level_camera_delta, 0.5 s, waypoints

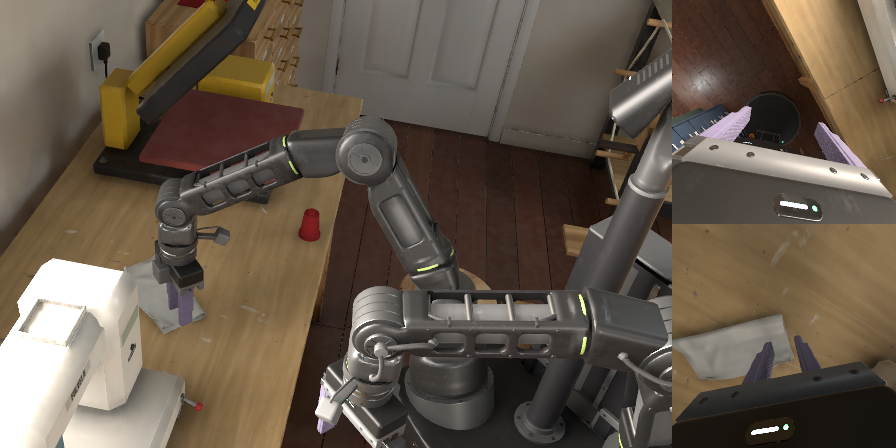R -174 1089 1034, 1 100 0, 55 0 -84, 36. L 126 903 614, 0 100 0, -60 0 80, 110. Camera 1126, 7 63 77, 99 -11 0

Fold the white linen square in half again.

R502525499500500500500 L500500500500500500500
